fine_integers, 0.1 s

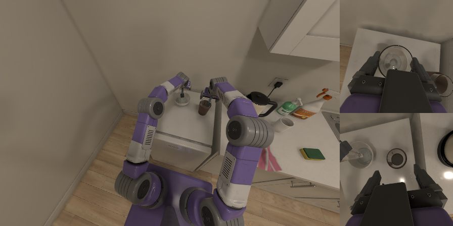R 635 -85 1075, 42 0 -91, 0 -100 0, 94. L 743 112 1042, 62 0 -78, 0 -100 0, 88. Camera 40 21 1659, 56 17 -81, 29 -96 0
63526,-8522,107514,-30671,-31,-6775,9370,74333,11198,104182,29653,51,10320,8779

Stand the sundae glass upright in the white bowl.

63503,-8518,107534,-30669,-30,-6783,9400,74281,11176,102121,29657,54,10317,8201
